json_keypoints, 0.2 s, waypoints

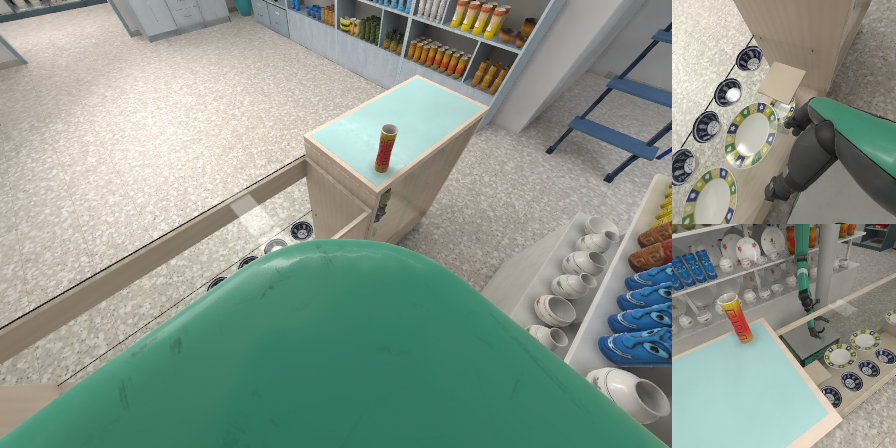R 131 316 183, -65 40 -65, 76 28 -59, 107, tips 22 -2 154, 30 128 154, 6 122 155. Camera 76 51 1135, 36 40 -85, 75 -67 0
{"arm": {"points": [209.0, 268.0, 260.5, 83.1, 298.7, 219.8, 179.7, 333.7, 145.4], "thumb": [21.8, -1.9, 154.1], "index": [30.2, 128.2, 154.1], "middle": [6.2, 122.5, 154.8]}}

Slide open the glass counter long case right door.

{"arm": {"points": [224.5, 246.9, 284.6, 100.8, 276.6, 240.6, 194.4, 310.3, 169.7], "thumb": [21.7, -0.9, 154.0], "index": [30.2, 126.2, 155.1], "middle": [6.2, 123.5, 154.8]}}
